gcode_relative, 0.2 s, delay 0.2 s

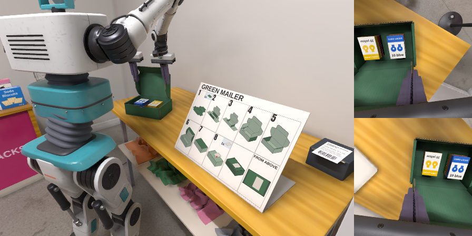R 554 -147 967, 21 -2 -98, 5 100 -1, 2. L 554 62 967, 20 2 -98, -7 100 1, 2. Base. Camera -468 -657 1264, 83 37 -42, 39 -92 -3

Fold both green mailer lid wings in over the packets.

T1 G91 G1 X-17.6 Y-1.7 Z-8.0 A0.2 B-7.7 C0.0 S0.0
T2 G91 G1 X-15.6 Y-0.3 Z-9.5 A-0.3 B-7.7 C0.2 S0.4
